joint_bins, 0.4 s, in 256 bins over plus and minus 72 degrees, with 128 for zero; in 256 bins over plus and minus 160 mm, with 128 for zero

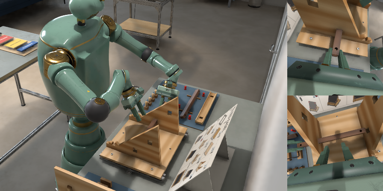R joints 84 36 -98 134 84 -117 146, 398 -125 149, 50 -6 -87, -12 -99 0, 40. L joints 50 28 -54 91 107 -86 -26, 463 37 86, -7 -64 -77, -99 11 0, 20. Torso joints 385. Base. Camera 753 -1193 1037, -25 79 -56, 95 32 2

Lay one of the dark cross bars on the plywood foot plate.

128 128 128 128 128 128 128 92 128 127 127 128 127 128 129 0 128 128 128 128
